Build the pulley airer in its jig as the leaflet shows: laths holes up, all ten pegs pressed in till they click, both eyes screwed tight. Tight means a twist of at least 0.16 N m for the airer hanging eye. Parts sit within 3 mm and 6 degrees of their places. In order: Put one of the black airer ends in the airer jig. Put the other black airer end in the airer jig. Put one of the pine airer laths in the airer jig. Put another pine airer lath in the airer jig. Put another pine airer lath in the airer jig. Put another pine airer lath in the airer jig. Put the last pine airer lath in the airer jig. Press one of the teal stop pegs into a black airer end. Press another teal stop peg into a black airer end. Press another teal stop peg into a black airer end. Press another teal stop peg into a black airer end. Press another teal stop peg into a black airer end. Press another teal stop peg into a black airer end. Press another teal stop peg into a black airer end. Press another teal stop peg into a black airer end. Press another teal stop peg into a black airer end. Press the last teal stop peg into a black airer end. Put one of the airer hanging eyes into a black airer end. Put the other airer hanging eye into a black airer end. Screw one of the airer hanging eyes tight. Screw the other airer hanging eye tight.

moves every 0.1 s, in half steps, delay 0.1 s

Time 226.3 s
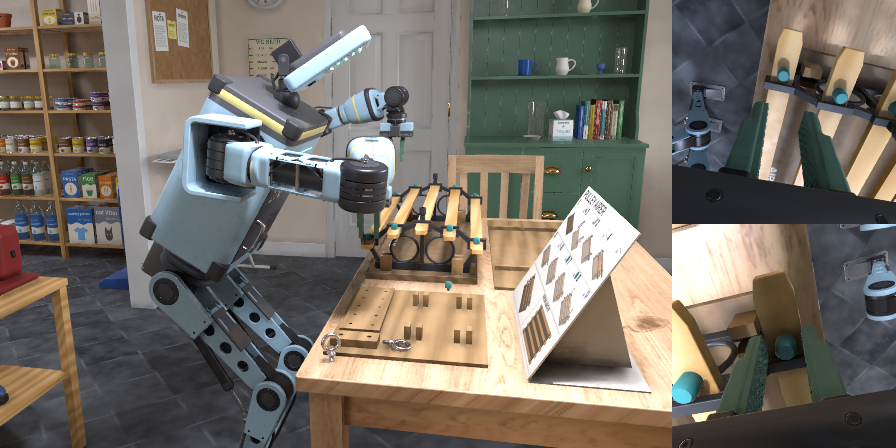C514 R519598620500600500403500523031e512551544 L553570766500600500597500477026e483539790

R510450488504500498500
R525444477510500498500
R539448465515500497500
R549454455520500496500
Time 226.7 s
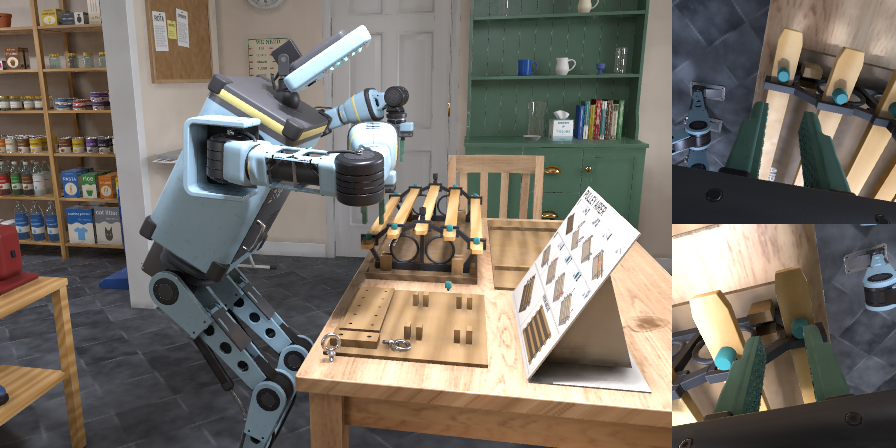C514 R524586615502600507403500523031e508547537 L553570766500600499597500477026e483539790

R559470448524500494500e450500436
R564484441529500494500
R565500440532500493500
R565516440533500492500
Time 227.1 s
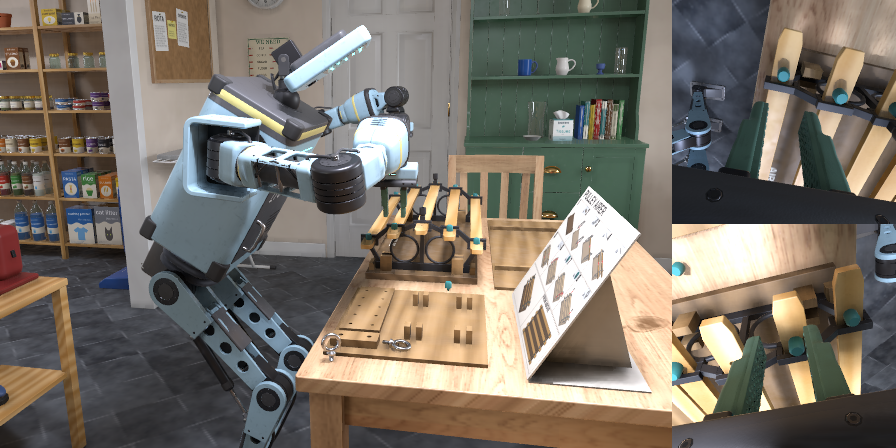C514 R538582603506596528403500523031e496550524 L553570766500600499597500477026e483539790

R564532444533500492500
R561544447533500492500
R556556453533500492500
R552562458532500491500
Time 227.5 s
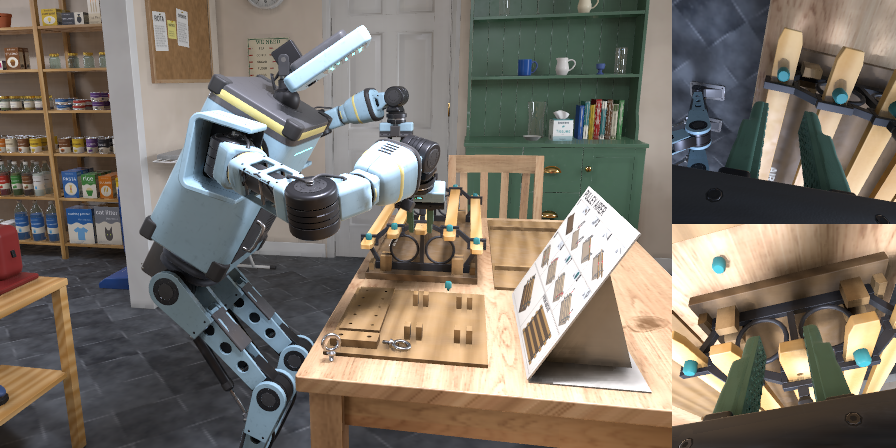C514 R551591591511585551403500522031e485560517 L553570766500600499597500477026e483539790

R550570464528502492500
R545576473525502493500
R540578490521500494500
R532574506514500496500
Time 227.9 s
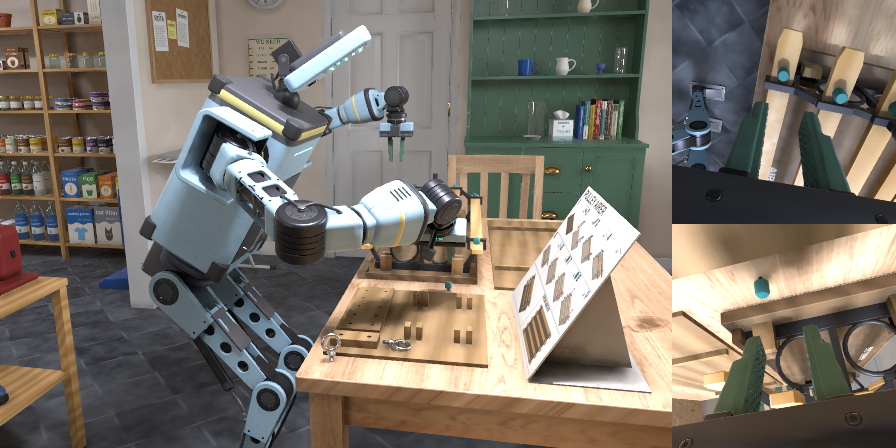C514 R561608585516573567403500523031e482571519 L553570766500600500597500477026e483539790

R523558520
R513538525e513512516
R504518517
R502504504
